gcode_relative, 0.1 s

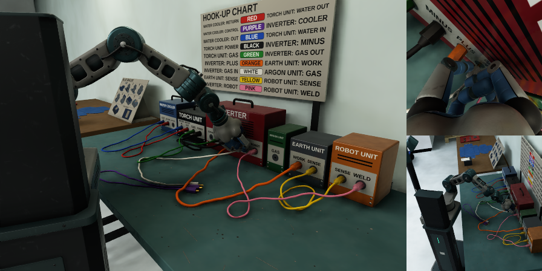R 203 -602 61, 23 -58 -78, -93 -37 1, 11, tips 0 -15 157, -12 0 129, 0 16 156, 24 0 97. Base. Camera -663 -192 391, 92 -28 -28, -30 -95 -2

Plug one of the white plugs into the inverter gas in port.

G91 G1 X0.6 Y-1.4 Z-2.1 A0.0 B0.0 C0.0 S0.0
M100 (thumb) 0.0 1.0 0.0
